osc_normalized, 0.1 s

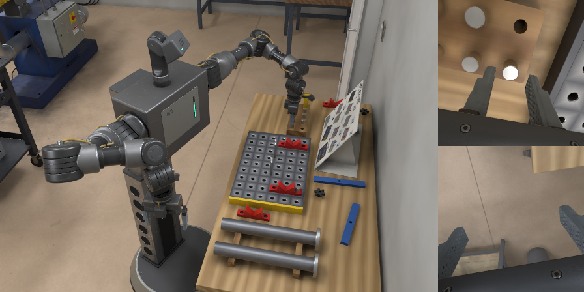R 376 -384 1172, 0 0 -100, 90 45 0, 110. L 303 624 930, 0 0 -100, 38 -92 0, 37. Base. Camera 1069 -999 2238, -47 61 -64, 81 58 -3

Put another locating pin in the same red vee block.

[0.000, 0.000, 0.000, 0.000, 0.000, 0.000, -1.00, 0.001, 0.001, -0.047, 0.000, 0.000, 0.000, 0.33, 0.000, 0.000, 0.000]
